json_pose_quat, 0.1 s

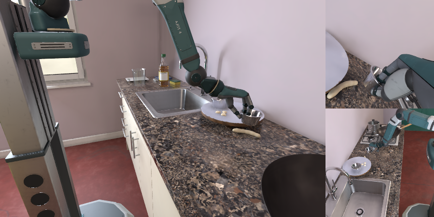R 678 -298 107, 33 -17 -93, 83 -42 37, 0, tips 16 39 124, 21 54 125, 4 54 125. Camera 194 -773 371, 31 88 -36, 94 -33 -1
{"arm": {"position": [0.678, -0.298, 0.107], "rotation": [0.163, 0.836, 0.514, 0.098], "gripper": 0.000, "thumb": [0.016, 0.039, 0.124], "index": [0.021, 0.054, 0.125], "middle": [0.004, 0.054, 0.125]}}

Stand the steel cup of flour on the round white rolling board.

{"arm": {"position": [0.714, -0.254, 0.107], "rotation": [0.161, 0.815, 0.546, 0.107], "thumb": [0.016, 0.050, 0.121], "index": [0.021, 0.047, 0.123], "middle": [0.004, 0.050, 0.123]}}
